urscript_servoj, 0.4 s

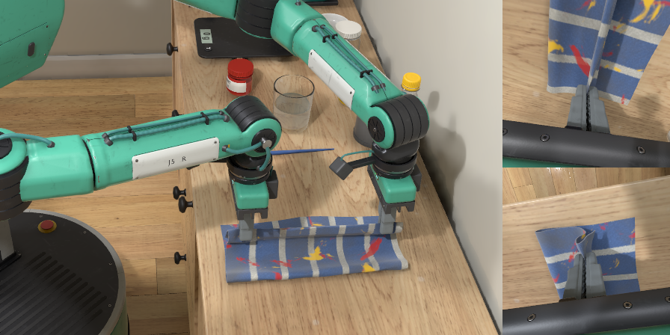R joints 86 4 -91 68 84 -88 19, 657 64 853, 3 -3 -100, -72 69 -5, 2. L joints 85 18 -85 41 82 -85 70, 824 229 854, 7 1 -100, -72 69 -5, 2. Torso joints 549. Camera 1205 -696 1788, -44 62 -65, 79 62 5
servoj([1.5024, 0.0646, -1.5838, 1.1944, 1.4658, -1.5435, 0.3278]) # right
rq_move(250) # right
servoj([1.4805, 0.3129, -1.4778, 0.7216, 1.4261, -1.4791, 1.2150]) # left
rq_move(250) # left
set_torso([0.549])

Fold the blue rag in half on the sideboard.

servoj([1.5426, 0.0710, -1.5999, 1.1922, 1.4322, -1.5728, 0.3190]) # right
rq_move(253) # right
servoj([1.4945, 0.2935, -1.4516, 0.7024, 1.4188, -1.4364, 1.2141]) # left
rq_move(254) # left
